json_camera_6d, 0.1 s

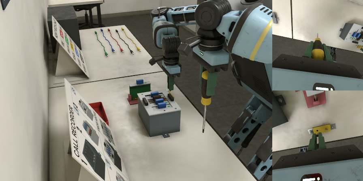R 161 -17 1373, 4 88 48, -26 -45 85, 8. L 198 -7 817, 5 88 48, -26 -45 85, 29. Base. Camera 702, -4 -88 -48
{"right": {"position": [0.161, -0.017, 1.373], "rotation": [-0.966, 0.157, -0.208, -0.257, -0.452, 0.854], "gripper": 0.008}, "left": {"position": [0.198, -0.007, 0.817], "rotation": [-0.964, 0.163, -0.208, -0.261, -0.453, 0.853], "gripper": 0.029}, "base": [0.000, 0.000, 0.000]}

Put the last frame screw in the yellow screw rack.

{"right": {"position": [0.161, -0.001, 1.380], "rotation": [-0.965, 0.154, -0.210, -0.258, -0.450, 0.855], "gripper": 0.006}, "left": {"position": [0.197, -0.009, 0.817], "rotation": [-0.964, 0.160, -0.210, -0.261, -0.454, 0.852], "gripper": 0.000}, "base": [0.000, 0.000, 0.000]}
